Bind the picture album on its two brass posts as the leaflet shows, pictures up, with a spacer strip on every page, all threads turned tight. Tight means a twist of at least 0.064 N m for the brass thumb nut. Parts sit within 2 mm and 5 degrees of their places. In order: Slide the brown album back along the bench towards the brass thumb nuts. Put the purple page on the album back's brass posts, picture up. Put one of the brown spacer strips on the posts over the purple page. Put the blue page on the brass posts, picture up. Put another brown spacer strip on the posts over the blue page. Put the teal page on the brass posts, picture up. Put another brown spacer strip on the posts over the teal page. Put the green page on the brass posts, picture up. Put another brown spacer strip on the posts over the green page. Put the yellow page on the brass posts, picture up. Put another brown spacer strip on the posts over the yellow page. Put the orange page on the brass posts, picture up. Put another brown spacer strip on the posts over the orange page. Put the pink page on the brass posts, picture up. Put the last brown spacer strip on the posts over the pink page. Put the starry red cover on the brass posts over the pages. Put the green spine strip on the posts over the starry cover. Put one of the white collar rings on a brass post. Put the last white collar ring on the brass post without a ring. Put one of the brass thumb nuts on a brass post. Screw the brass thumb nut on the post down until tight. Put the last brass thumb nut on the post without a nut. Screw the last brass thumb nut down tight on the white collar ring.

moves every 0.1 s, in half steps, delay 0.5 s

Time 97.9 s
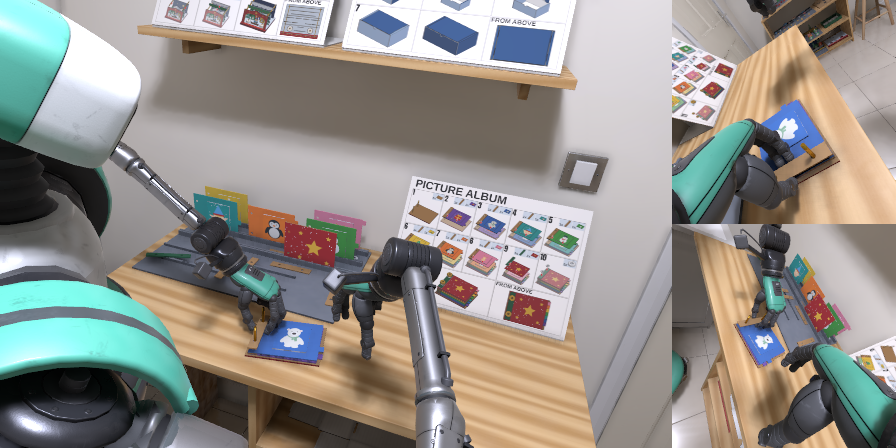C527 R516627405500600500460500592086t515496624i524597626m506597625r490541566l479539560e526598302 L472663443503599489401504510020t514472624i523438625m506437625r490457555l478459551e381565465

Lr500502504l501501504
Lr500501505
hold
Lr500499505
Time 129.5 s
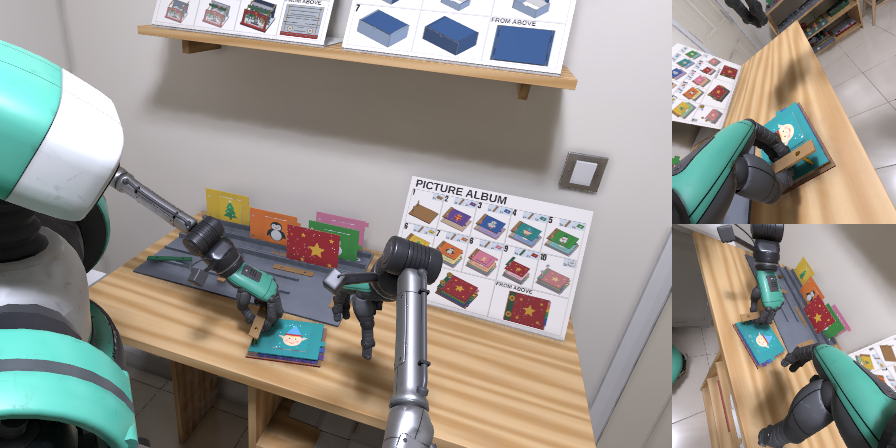C527 R516627404500600500460500592086t515496624i524597626m506597625r490541566l479539560e516606306 L471661440503600499400503506000t516457620i523446623m506444622r490458556l478458551e370583469

Li500485501m500493501
Lt500504501i500488501m500496501
L500504500i500491501m500496501r500500502l500500501
Ll500500501
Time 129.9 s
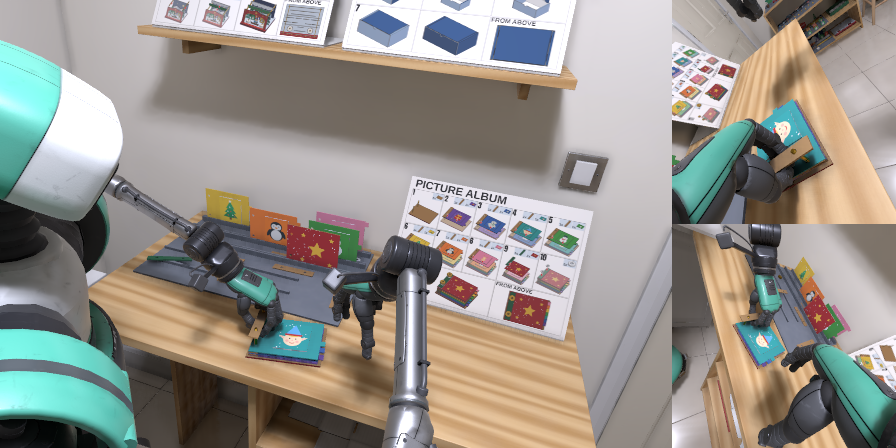C527 R516627404500600500460500592086t515496624i524597626m506597625r490541566l479539560e516606306 L471663440504600499400504506002t516460621i523445624m506441624r490458558l478459553e370586468

hold
Li501497501m501497501
hold
Li501499501
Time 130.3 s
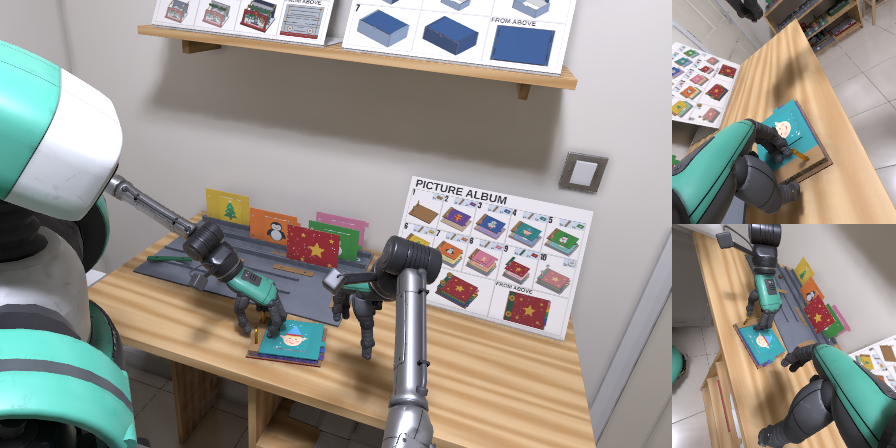C527 R516627404500600500460500592086t515496624i524597626m506597625r490541566l479539560e516606306 L471663440504600499400504506034t515478625i523428625m506430625r490460565l479461559e370586468

L497502501
L497494501i500499501
L499480502i500500501
L502458501i500502500m499501500
L500444500i500503499m499502500
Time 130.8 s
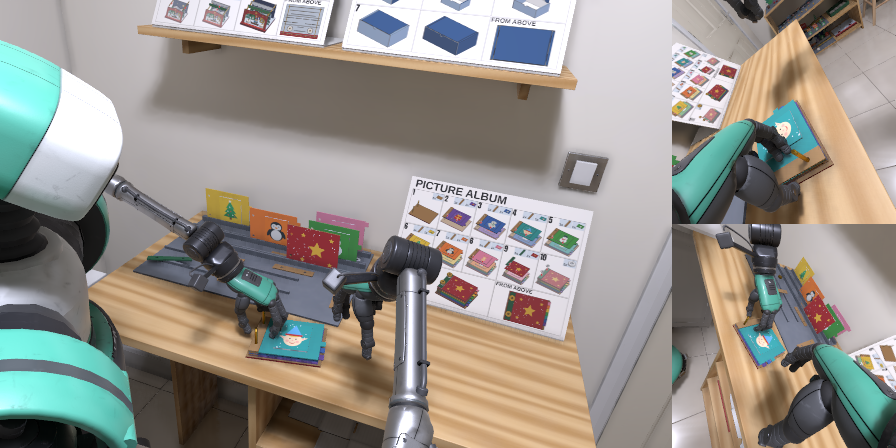C527 R516627404500600500460500592086t515496624i524597626m506597625r490541566l479539560e516606306 L471662440504600499400504506036t515478625i524426625m507428625r490460566l478461559e370586468

L498450499500498500500i500503499
L500466500m500501499
L500482500
hold
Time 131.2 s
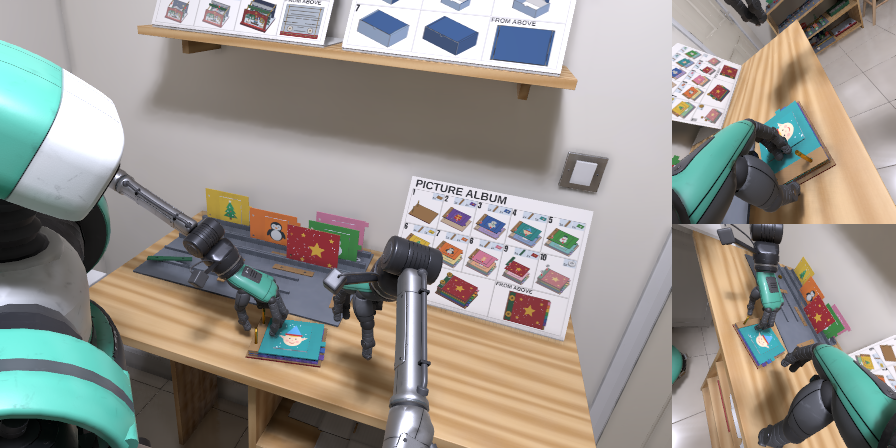C527 R516627404500600500460500592086t515496624i524597626m506597625r490541566l479539560e516606306 L471660440504600499400504506037t515478625i524425627m507426626r490460566l478461559e370583469

hold
hold
L500486500
L500468500
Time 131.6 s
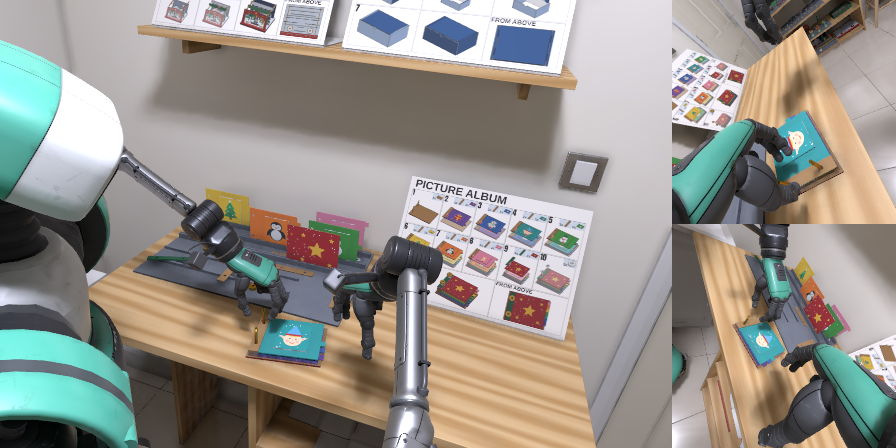C527 R516627404500600500460500592086t516496624i524597626m506597625r490541566l479539560e516606306 L471651440503600499400503505035t515478625i524429626m506428625r490460566l478461559e372569468

L501448498
L501434498
L500442500
L500460500
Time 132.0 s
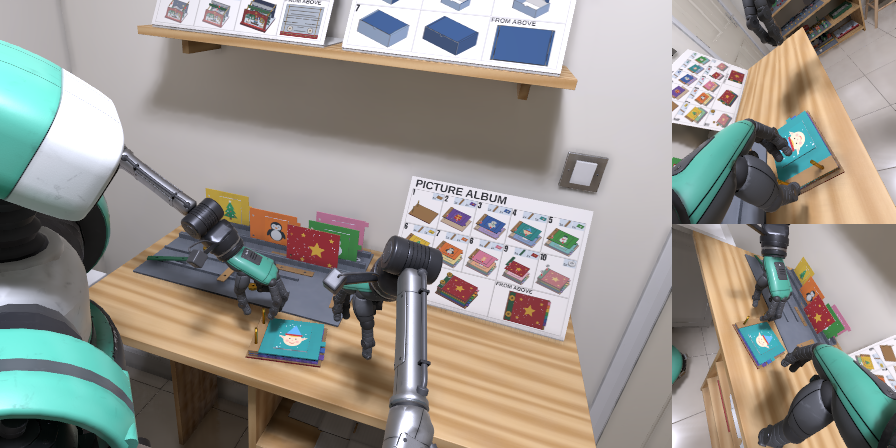C527 R516627404500600500460500592086t516496624i524597626m506597625r490541566l479539560e516606306 L471651440503600499400503505035t515478625i524429626m506428625r490460566l478461559e372567468

L500480500
L500492500e501488494
hold
hold
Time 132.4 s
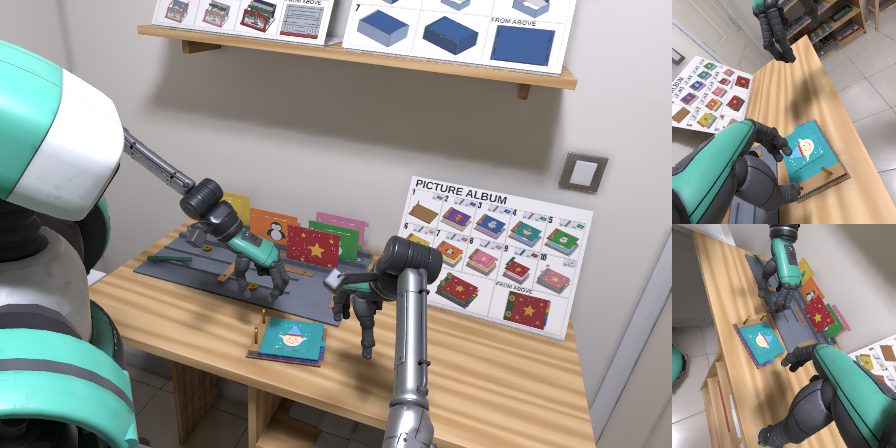C527 R516627404500600500460500592086t515496624i524597626m506597625r490541566l479539560e516606306 L471639440503600499400503505035t515478625i524429626m506428625r490460566l478461559e372556464

hold
L499500502
L496498507501498498500e488510500
L495496513501496498500e478520502
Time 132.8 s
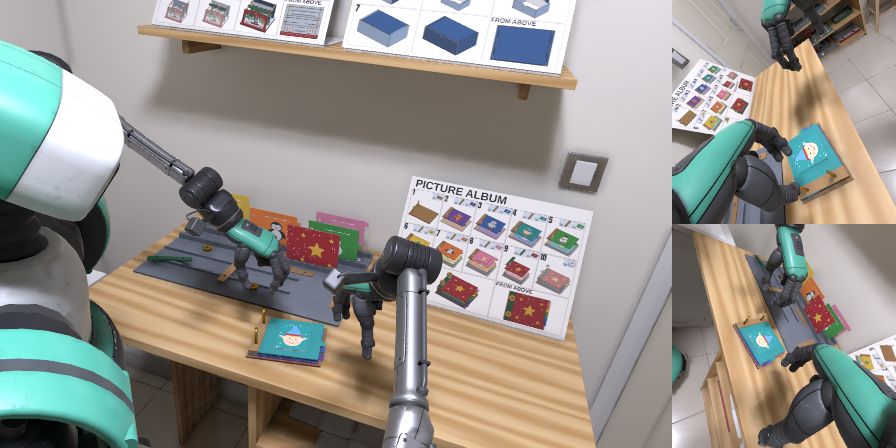C527 R516627404500600500460500592086t516496624i524597626m506597625r490541566l479539560e516606306 L471636440503600499400503506035t515478625i524429626m506428625r490460566l478461559e371551461

L493496517501494498500e473530503
L490498517500494500500e470540504
L490498513498494499500e468548505
L493500508e475556507
L498502499e482558511
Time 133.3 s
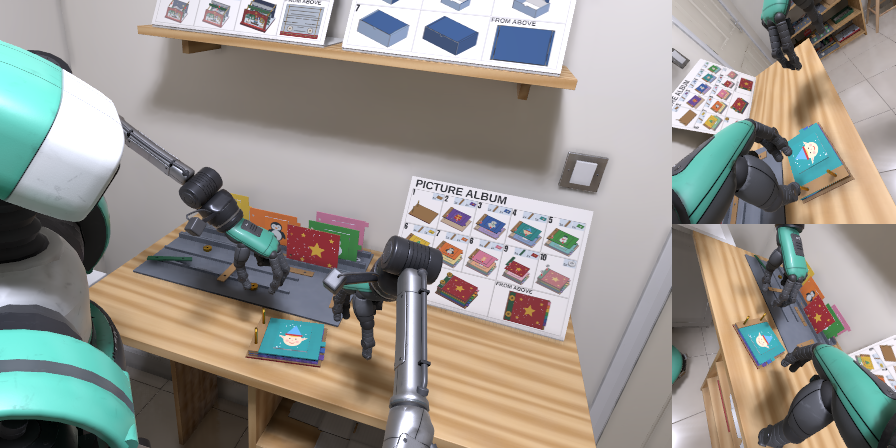C527 R516627404500600500460500592086t515496624i524597626m506597625r490541566l479539560e516606306 L471636441503600499400503505035t515478625i524429626m506428625r490460566l478461559e371551461

L502504492499502502500e493556512
L504504484499504502500e500552512
L507504483501506503500e502546513
L507500483501506503500e510538510
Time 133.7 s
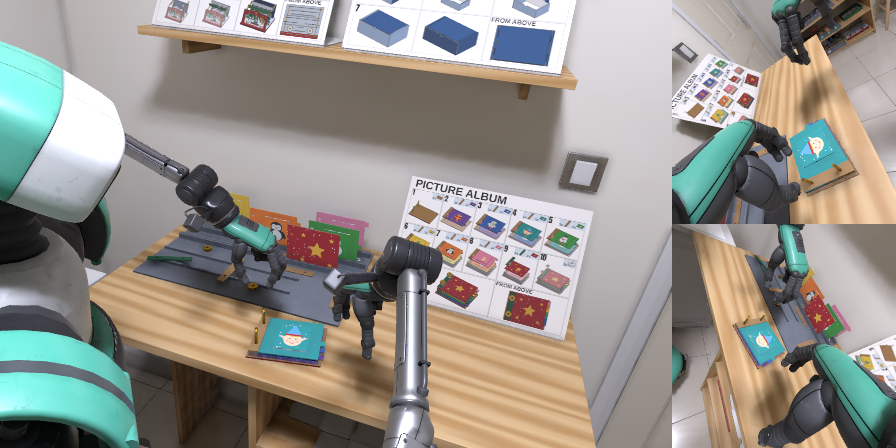C527 R516627404500600500460500592086t516496624i524597626m506597625r490541566l479539560e516606306 L469635444505600499400505501035t515478625i524429626m506428625r490460566l478461559e364559462

L506500485501506503500e508530509
L504500489
L501500494500502500500
hold
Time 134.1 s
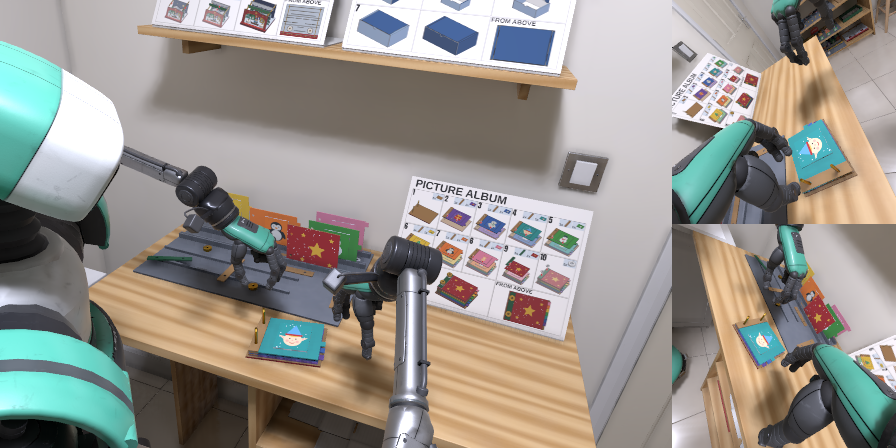C527 R516627404500600500460500592086t516496624i524597626m506597625r490541566l479539560e516606306 L469635443504600498400504501035t515478625i524429626m506428625r490460566l478461559e362571464

hold
L502498504t500498500i500501500
L510496515498494499500t500494500i500506500m500504501
L517494530498486496500
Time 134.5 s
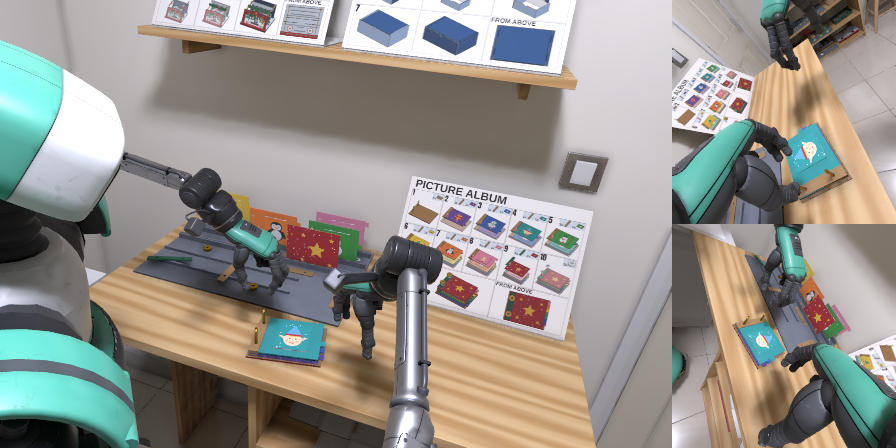C527 R516627404500600500460500592086t515496624i524597626m506597625r490541566l479539560e516606306 L471635440503600499400503505035t515478625i524429626m506428625r490460566l478461559e364577466

L533488555497474494500m500505500
L548484578493462492500t500495499i499503499m500502499r500500499
L554482591492456491500t500499500i500501500m500502500r500499500
L557482594492454491500m500501500
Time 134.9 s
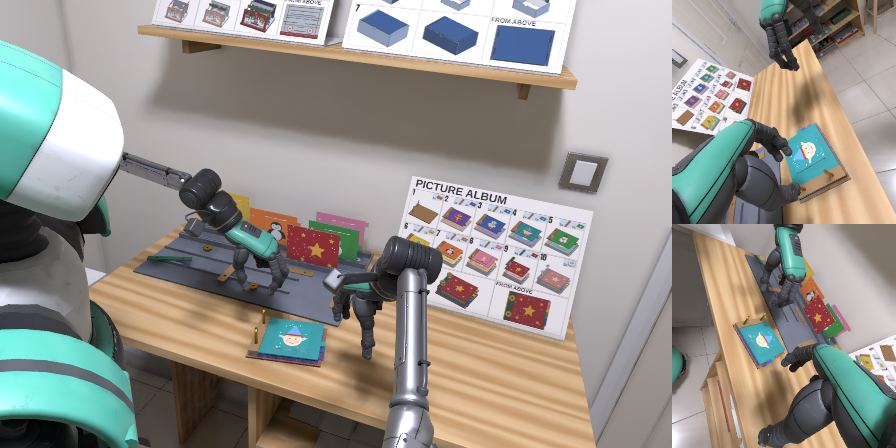C527 R516627404500600500460500592086t515496624i524597626m506597625r490541566l479539560e516606306 L471636440503600499400503506034t515478625i524429626m506428625r490460566l478461559e364577466

L559482595493454489500t500501500i500499500
L560482596493452489500
L560486596493452489500
L560492596494452490500
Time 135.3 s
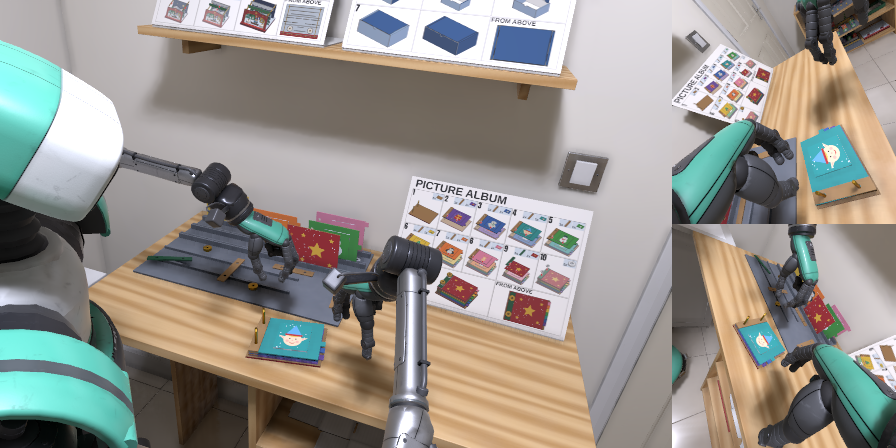C527 R516627404500600500460500592086t516496624i524597626m506597625r490541566l479539560e516606306 L478633451507600496401507487022t515472625i524435625m506433625r490460566l478461559e367580467

L560500596494452490500
L560506596493452489500
L560512596493452489500
L560512596495452488500e586528494
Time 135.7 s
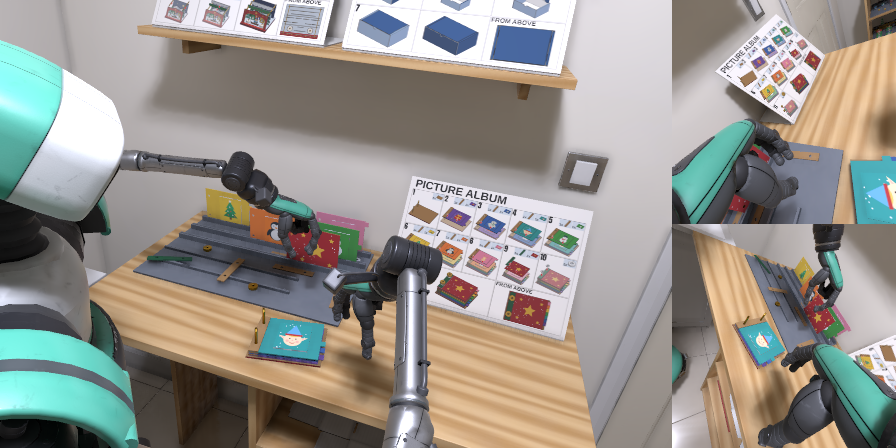C527 R516627404500600500460500592086t516496624i524597626m506597625r490541566l479539560e516606306 L491630471516598493412511454022t515471624i524435625m506434625r490459566l478461559e376588471

L561512592494452490500e589520488
L556508584494456490500e591514485
L542508563498466492500e572508486
L526504543500478496500
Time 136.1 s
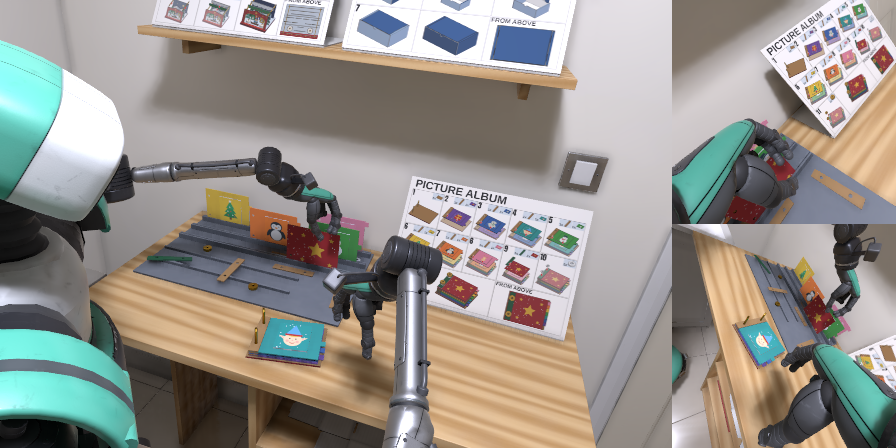C527 R516627404500600500460500592086t516496624i524597626m506597625r490541566l479539560e516606306 L504629492525597494434512426022t515471624i524435625m506434625r490459566l478461559e391598472

L513500521502488497500
L503498506
hold
L498498499500500500500
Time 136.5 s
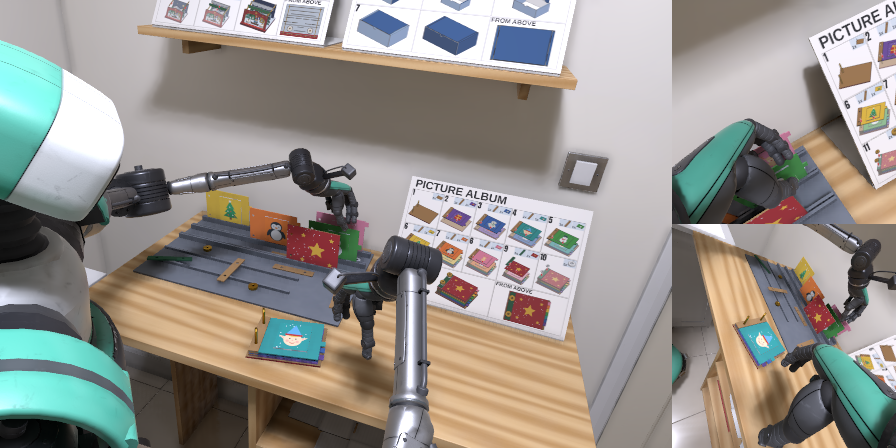C527 R516627404500600500460500592086t515496624i524597626m506597625r490541566l479539560e516606306 L517632512533594497463510408022t515471624i524435625m506434625r490459566l478461560e410603470

hold
hold
hold
hold
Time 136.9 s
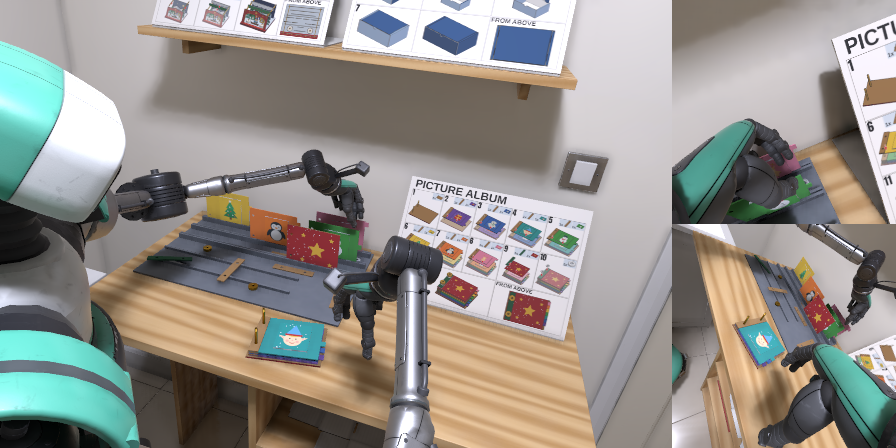C527 R516627404500600500460500592086t515496624i524597626m506597625r490541566l479539560e516606306 L521633518536593500473511404022t515471624i524435625m506434625r490459566l478461560e417603468

L499498502
hold
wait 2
L500504500
L498510499
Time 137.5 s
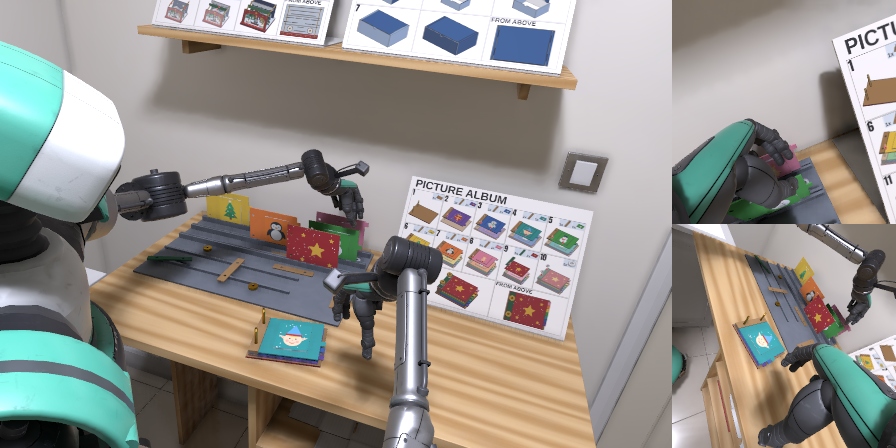C527 R516627404500600500460500592086t515496624i524597626m506597625r490541566l479539560e516606306 L521633518536593500473511404022t515471624i524435625m506434625r490459566l478461560e416603468

L498520499
L498528499
L498532499499500497500
L498532499
L497524501
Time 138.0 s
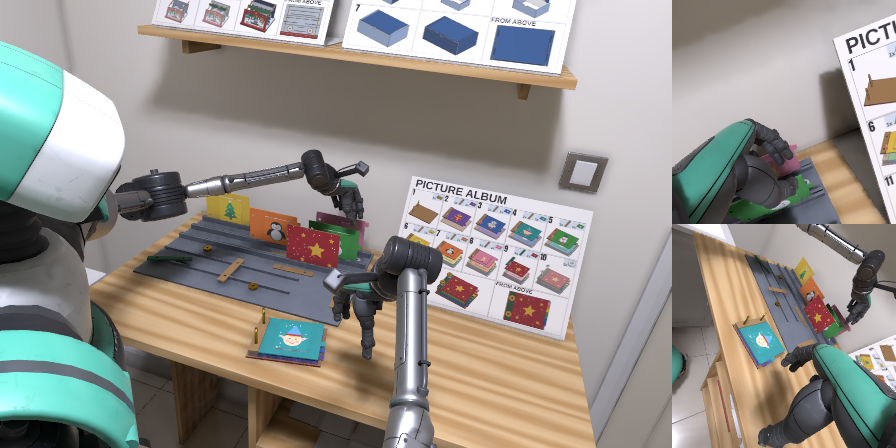C527 R516627404500600500460500592086t516496624i524597626m506597625r490541566l479539560e516606306 L521633518536593500473511404022t515471624i524435625m506434625r490459566l478461560e416603468

L498514499t500497500i500502500m500503500
L498504499t500495500i500504500m500505500
L500502500500502500500t500495500i500504500m500505500
L500500500t500495500i500504500m500505500
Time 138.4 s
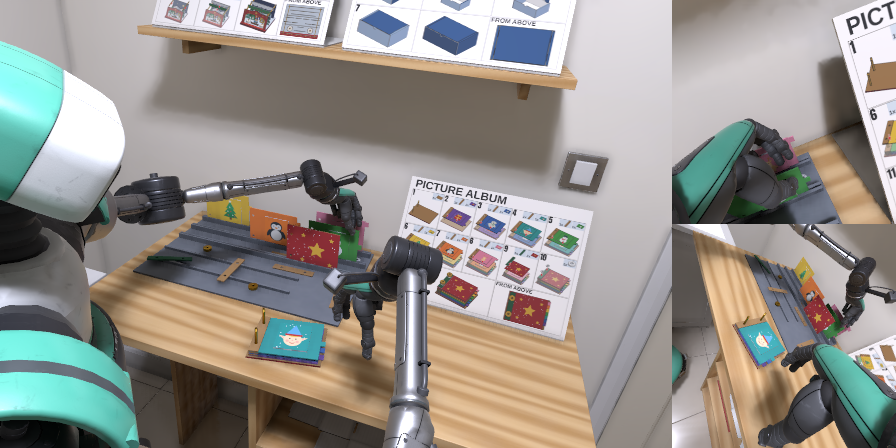C527 R516627404500600500460500592086t516496624i524597626m506597625r490541566l479539560e516606306 L521639518537593500473511404022t515471624i524435625m506434625r490459566l478461560e416605468

L500498500500498500500t500496500i500504500m500505500
L498498499500498500500t500496500i500505500m500505500
L501500498500502500500t500495500i500505500m500505500
L500500500500502500500t500495500i500505500m500505500
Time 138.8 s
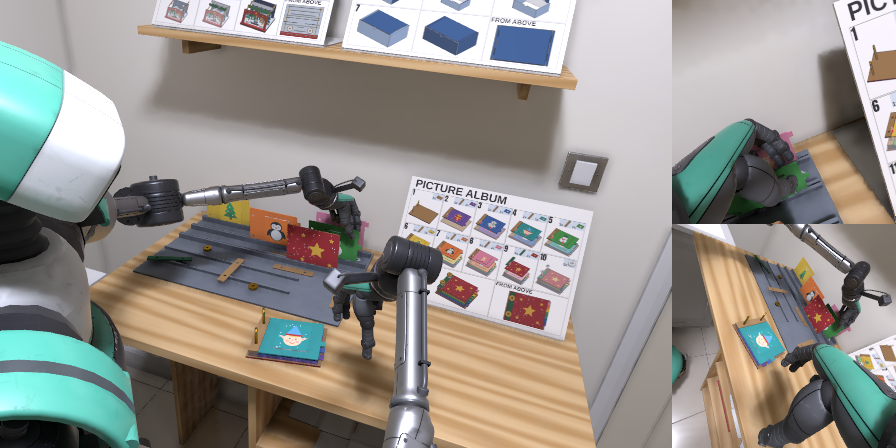C527 R516627404500600500460500592086t516496624i524597626m506597625r490541566l479539560e516606306 L521642518537593500473511404015t515468624i524437625m506438625r490459566l478461560e415607467

L500498500498498499500t500495500i500505500m500505500
Lt500498499i500503500m500501499
L501498498500500500500t501492497i499502498m500504497r500500499l500500499
L499492497t501485494i498505497m499507496r500500497l501500497
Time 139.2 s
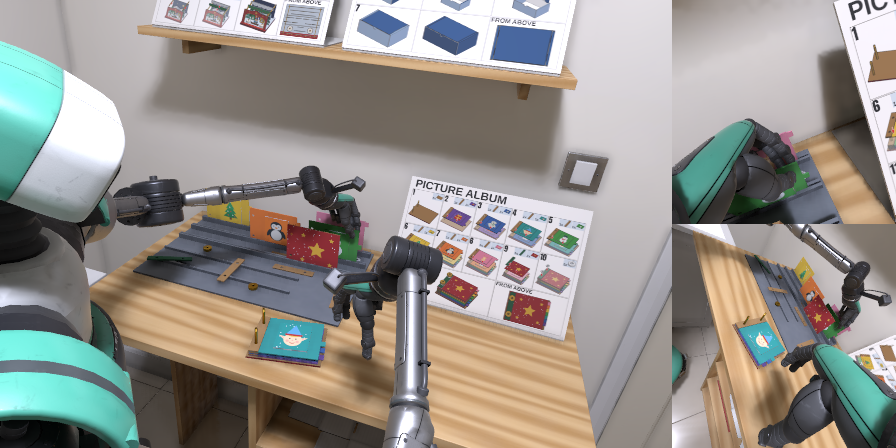C527 R516627404500600500460500592086t516496624i524597626m506597625r490541566l479539560e516606306 L521642518537593500473511404004t515463625i524443625m506444626r490459566l478461560e415607467

L498482499t502482493i498507497m499509496
L500466500r500500497l501499497
L500458500t502484494m500509495r500500497
L500458500l501500498
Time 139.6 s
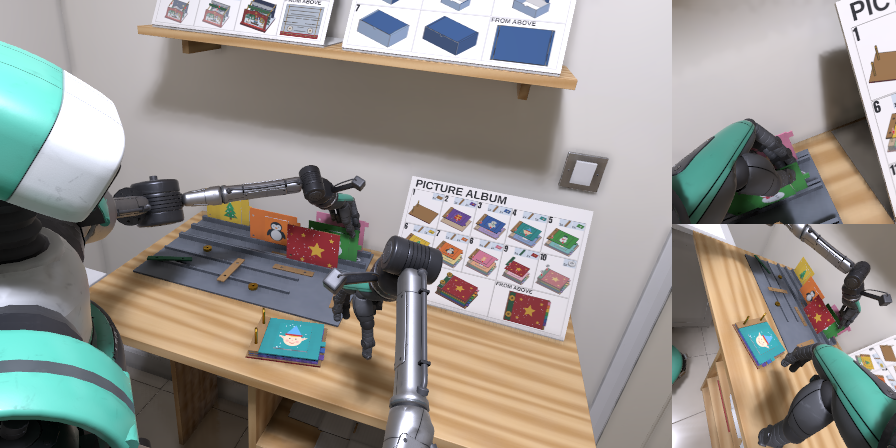C527 R516627404500600500460500592086t515496624i524597626m506597625r490541566l479539560e516606306 L521642518537593500474510404000t515461625i524446626m506446626r490459566l478461559e415607467

L498466499r500500497l500500498
L500480500
L500492500r500499497l500500498
hold
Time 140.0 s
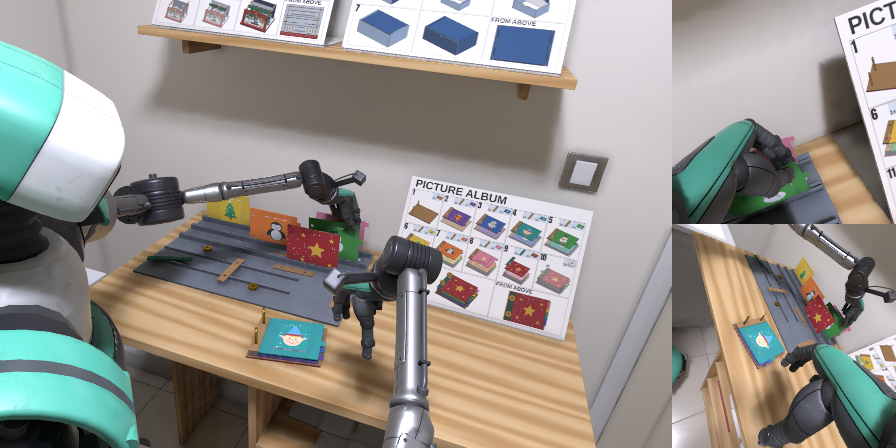C527 R516627404500600500460500592086t515496624i524597626m506597625r490541566l479539560e516606306 L521637518537593500473510404000t515459624i523447625m506447626r490459562l479460556e415606468

Lm498508496r500499498l500499498
L498496499
L498484499
L500464500r499499499l500499499
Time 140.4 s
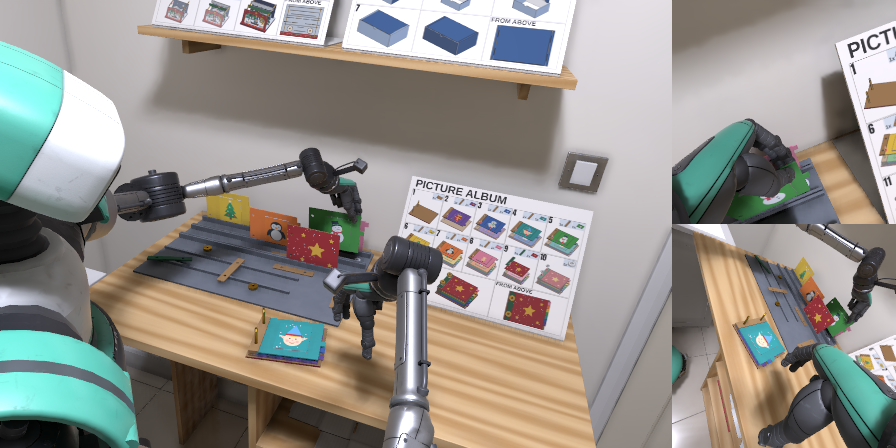C527 R516627404500600500460500592086t516496624i524597626m506597625r490541566l479539560e516606306 L521632518537593500473511404000t515459624i523446625m507447625r490460559l479460554e416604468

L500432500e506472506
L499408497e510462506
L498404492495500502500
L497416480487500502500
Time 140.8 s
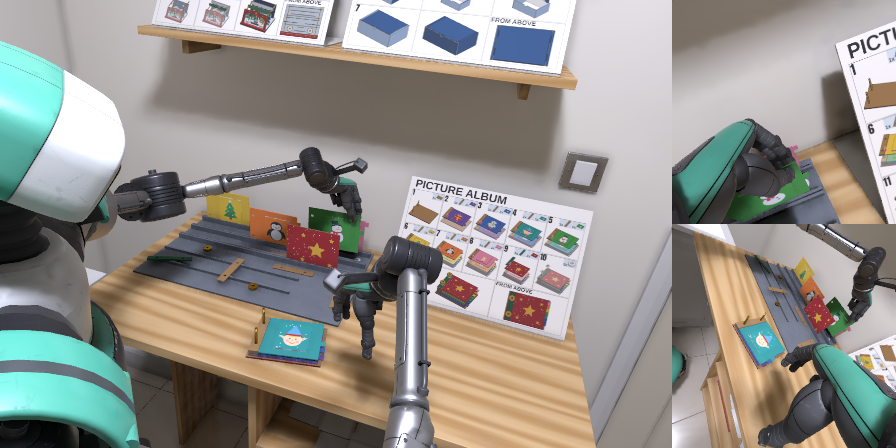C527 R516627404500600500460500592086t515496624i524597626m506597625r490541566l479539560e516606306 L521631518537593500473510404000t515459624i523446625m506447625r490458557l478459551e416604468

L493448459472498505500
L490482441457498508500
L487508426444498510500
L485522418437498510500
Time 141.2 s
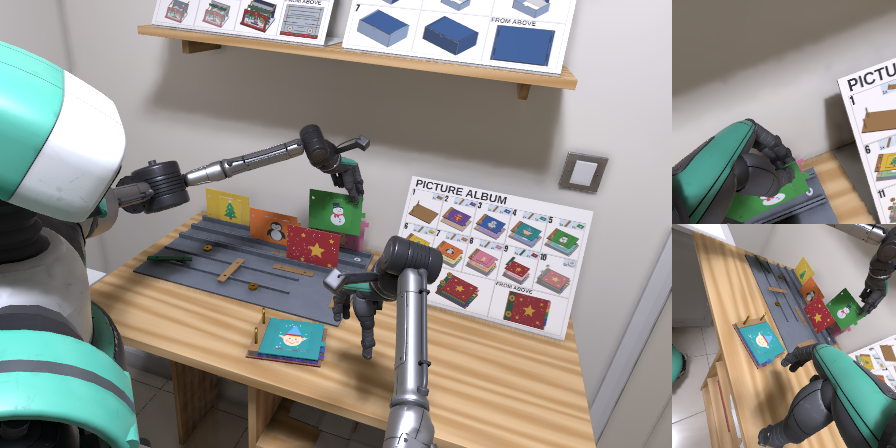C527 R516627404500600500460500592086t516496624i524597626m506597625r490541566l479539560e516606306 L521616518537593499473510404000t515459624i523446625m506447625r490458556l478458551e417599469

L482530414436496512500
L482536414436496512500
L484550415439498511500
L484564419441498510500e491538495
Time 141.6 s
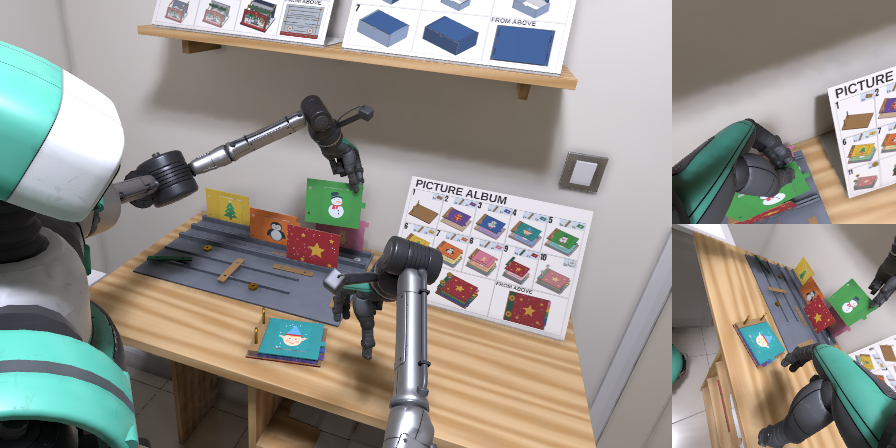C527 R516627404500600500460500592086t515496624i524597626m506597625r490541566l479539560e516606306 L519607508534591478474486404000t515459624i523446625m506447625r489458556l478458551e421594469

L484580422444498510500
L484590427444498510500
L485594425444498510500
L485594425446496511500
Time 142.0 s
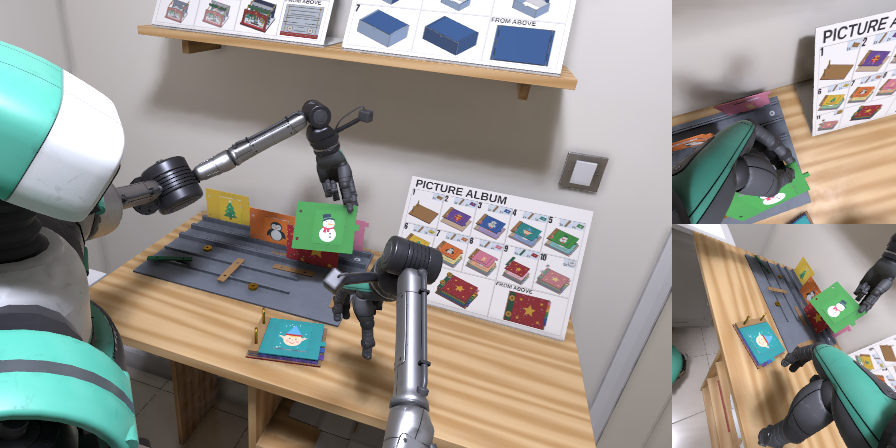C527 R516627404500600500460500592086t515496624i524597626m506597625r490541566l479539560e516606306 L515613488528574439479443421000t515459624i523446625m506447625r489458556l478458551e424596467

L485592425448496510500
L484586431452498507500
L487566446464498507500
L492542466476498505500
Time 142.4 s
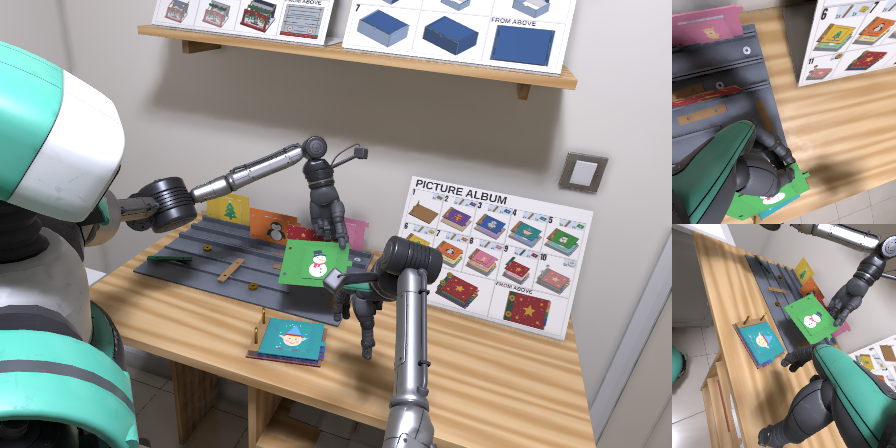C527 R516627404500600500460500592086t516496624i524597626m506597625r490541566l479539560e516606306 L511629471525546415485415450000t515459624i523446625m506447625r489458556l478458551e421606465

L495518484487500502500
L498506495
hold
hold
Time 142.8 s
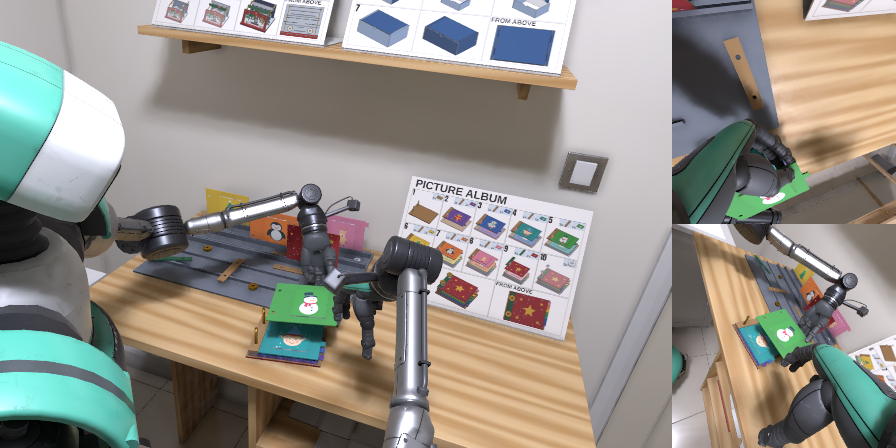C527 R516627404500600500460500592086t516496624i524597626m506597625r490541566l479539560e516606306 L508646455525514404492402484000t515459624i523446625m506447625r489458556l478458551e418620460

L491502500
L479504500498500499500
L470510499496500500500
L468514500496502500500
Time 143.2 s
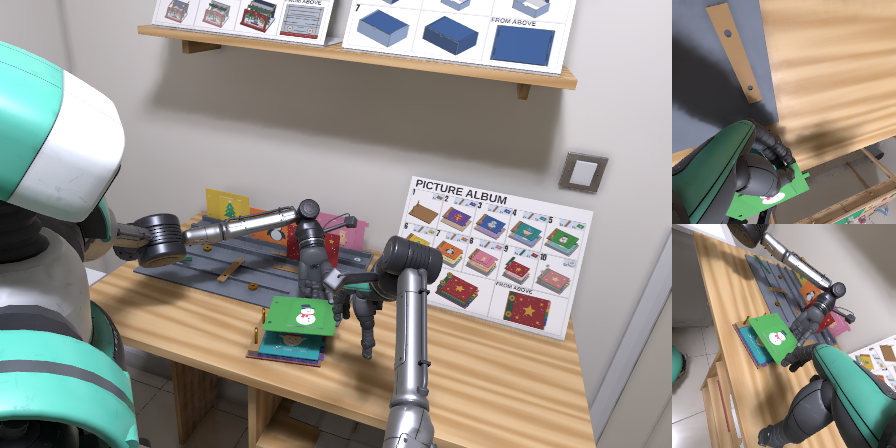C527 R516627404500600500460500592086t516496624i524597626m506597625r490541566l479539560e516606306 L507650452525506403493401492000t515459624i523446625m506447625r489458556l478458551e418623458

L477514501
L491510500
L498504499
hold
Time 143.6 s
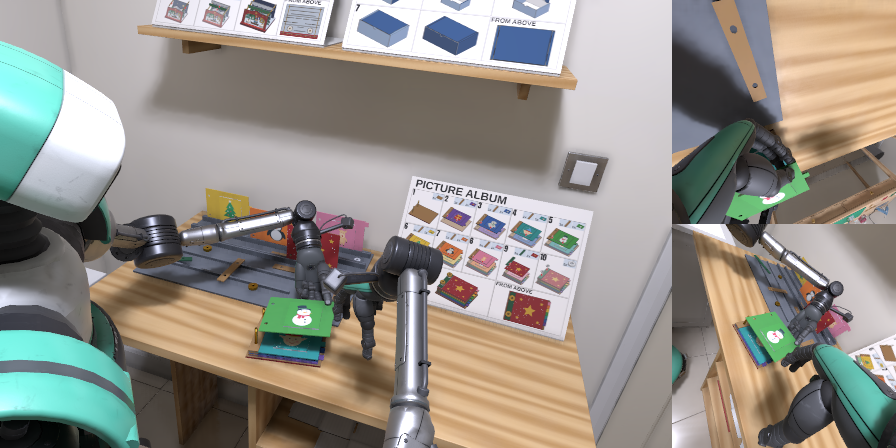C527 R516627404500600500460500592086t515496624i524597626m506597625r490541566l479539560e516606306 L505650452525506403493401492000t515459624i523446625m506447625r489458556l478458551e415624458

hold
L497502501497500501500
L497504501
L498504499
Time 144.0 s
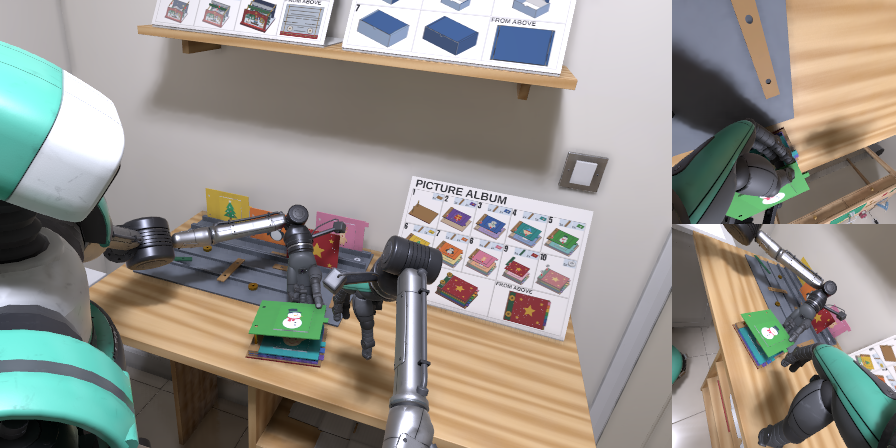C527 R516627404500600500460500592086t515496624i524597626m506597625r490541566l479539560e516606306 L501653452524504403493400494000t515459624i523446625m506447625r489458556l478458551e411626458

L500506500
L500508500
L500508500
hold
hold
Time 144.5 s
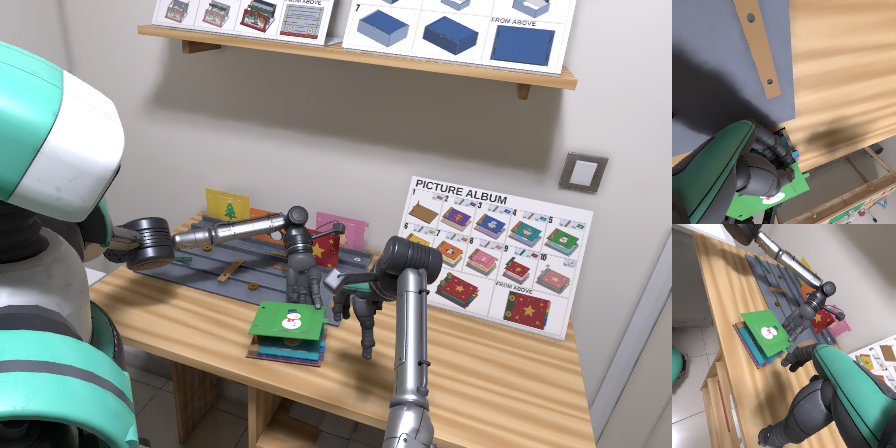C527 R516627404500600500460500592086t515496624i524597626m506597625r490541566l479539560e516606306 L501653452524503403493400495000t515459624i523446625m506447625r489458556l478458551e412626458

hold
L498500499502500497500
L498500499503500495500
L498500499504500489500
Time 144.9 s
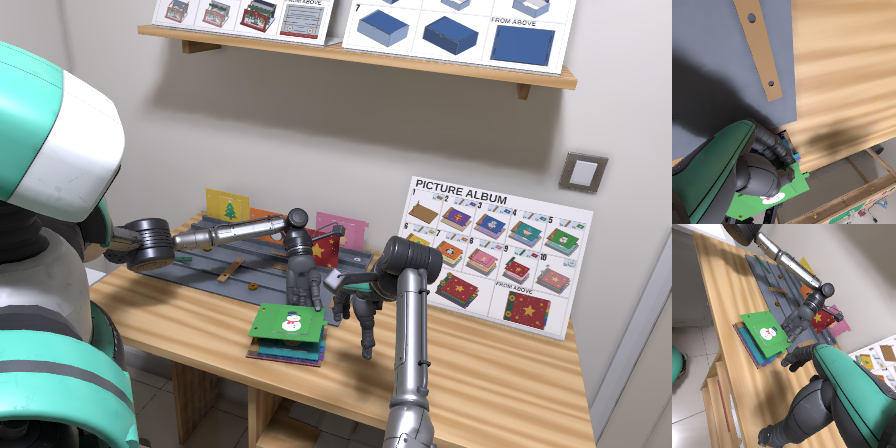C527 R516627404500600500460500592086t515496624i524597626m506597625r490541566l479539560e516606306 L501655452524503403493400495000t515459624i523446625m506447625r489458556l478458551e412626458

L499498497506500485500t500485494r500499499
L498498496507500483500
L498498499507500483500e477500503
L498500499505500487500
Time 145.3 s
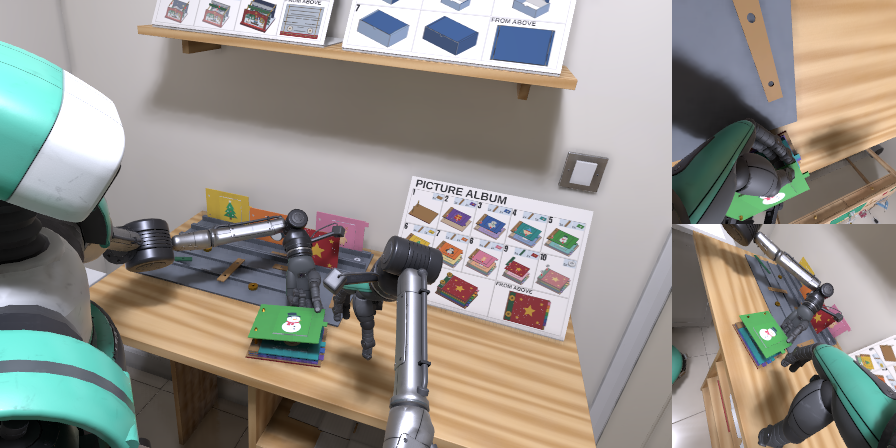C527 R516627404500600500460500592086t516496624i524597626m506597625r490541566l479539560e516606306 L500655452524503403492400494000t515459624i523446625m506447625r489458556l478458551e411626458

L498500499502500492500t501488496i499506498m500506497
L498500499502500497500t500496499i500502499m500502499
L500498500501500498500t500501500i500499500m500499500
Lt500501500i500498500
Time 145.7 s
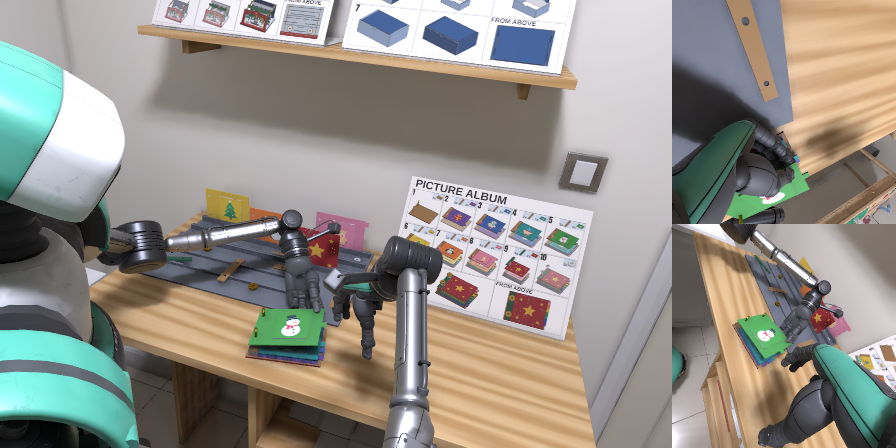C527 R516627404500600500460500592086t515496624i524597626m506597625r490541566l479539560e516606306 L500655452524505403481402490000t514459624i523446625m506447625r490457556l478458551e408628458

Lt500501500i500498500m500498500
L501500498t500502500i500498500m500498500
Lt500505500i500496500m500495500r500501501l500501501
Lr500501502
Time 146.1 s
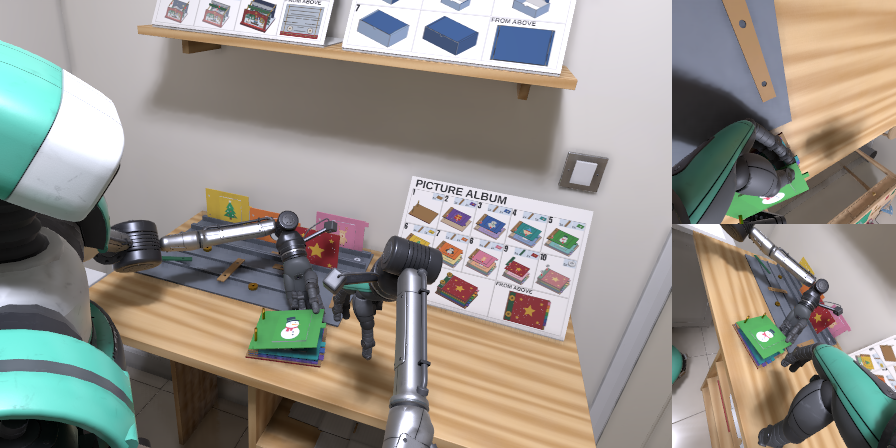C527 R516627404500600500460500592086t516496624i524597626m506597625r490541566l479539560e516606306 L500655451524506403476404488000t515460624i524446625m506446625r490457556l478458551e405628458

Lr500502506l500501504
Lr500501504l501501504
Ll501501506
L500500500503500502500r500502503
L500500500509498505500r500502503l501500504
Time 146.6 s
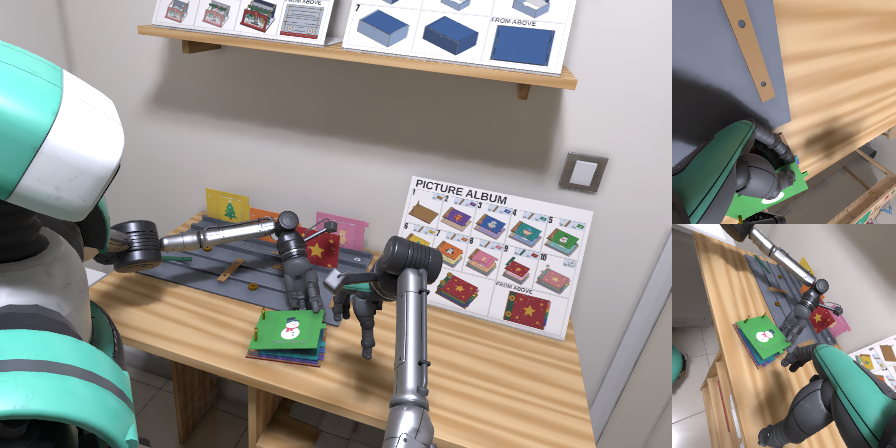C527 R516627404500600500460500592086t516496624i524597626m506597625r490541566l479539560e516606306 L500655451525506403476404488005t514463624i524442625m506443626r490457556l478459551e405628458

L500500500516496509500r500501503
L501500498524496514500
L501500498530496517500r500499501
L502500501530496517500r500499501
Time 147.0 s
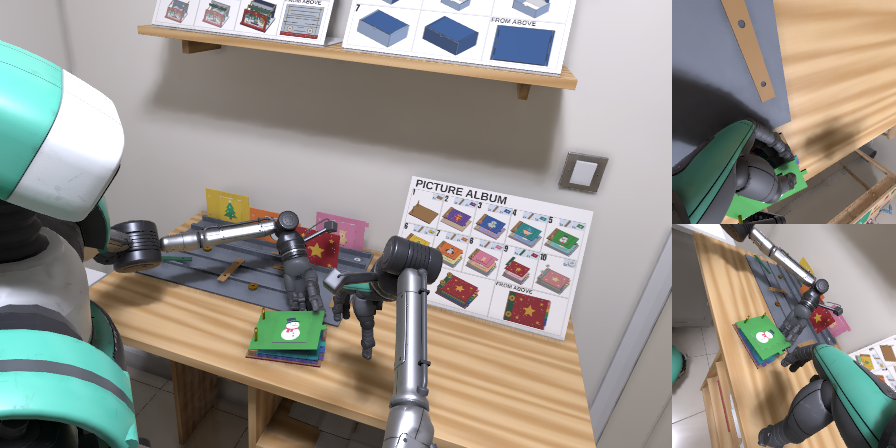C527 R516627404500600500460500592086t516496624i524597626m506597625r490541566l479539560e516606306 L500655451525506403476404488010t514466624i524440625m506440626r490459561l478460556e405628458

L502496508523496516500r500499501
L504488521518496513500r500500501
L498480531514504503500t501506500i500494500m500495500
L489468540512512495500t501510500i500491500m500491500
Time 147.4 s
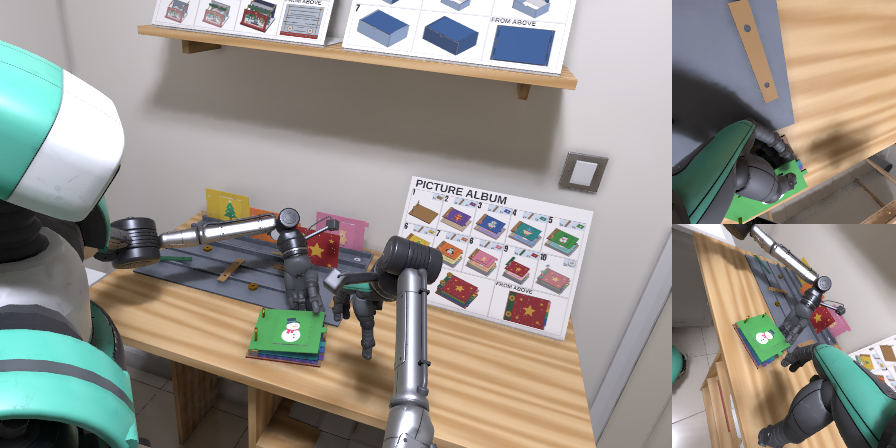C527 R516627404500600500460500592086t516496624i524597626m506597625r490541566l479539560e516606306 L500656451526518405483404477010t514466624i524440625m506440626r490461565l479461560e404626459

L475472544516524488500t500508500
L460484546523538479500
L450494548528550475500
L446500547531554474500
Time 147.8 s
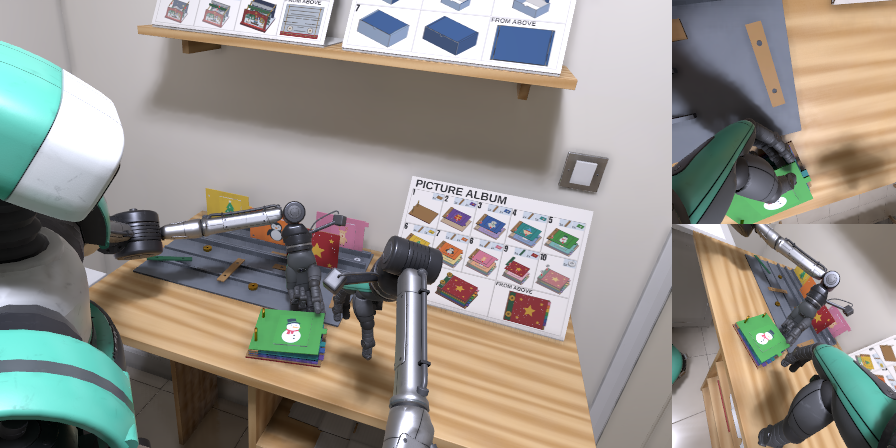C527 R516627404500600500460500592086t516496624i524597626m506597625r490541566l479539560e516606306 L501656453525538411494409459010t514466624i524440625m506440626r490460566l479460560e405623461

L444504546532554472500
L444504546533554470500
L442502545532554472500
L442502545532552472500
